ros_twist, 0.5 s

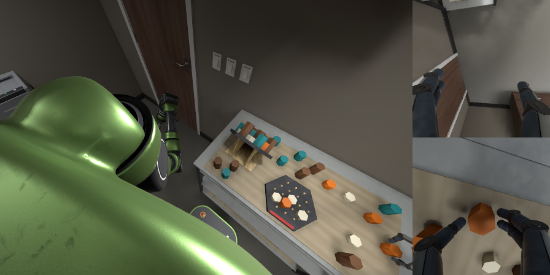R 547 -668 51, 0 0 -100, -94 -34 0, 55, tips 0 -37 145, 12 36 146, -12 36 146. L 389 620 88, 15 19 -97, -98 18 -11, 126, tips 0 75 145, 12 -74 147, -12 -74 147. Base. Camera 89 43 849, 43 34 -84, 62 -78 0

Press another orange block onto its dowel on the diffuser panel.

right_twist: {linear: {x: -0.002, y: 0.001, z: -0.004}, angular: {x: 0.00, y: 0.00, z: 0.00}}
right_gripper: {position: 0.038}
right_thumb: {thumb_x: 0.000, thumb_y: 0.019, thumb_z: 0.000}
right_index: {index_x: 0.000, index_y: -0.019, index_z: 0.000}
right_middle: {middle_x: 0.000, middle_y: -0.019, middle_z: 0.000}
left_twist: {linear: {x: 0.000, y: 0.000, z: 0.000}, angular: {x: 0.00, y: 0.00, z: 0.00}}
left_gripper: {position: 0.126}
left_thumb: {thumb_x: 0.000, thumb_y: 0.000, thumb_z: 0.000}
left_index: {index_x: 0.000, index_y: 0.000, index_z: 0.000}
left_middle: {middle_x: 0.000, middle_y: 0.000, middle_z: 0.000}
cmd_vel: {linear: {x: 0.000, y: 0.000}, angular: {z: 0.000}}
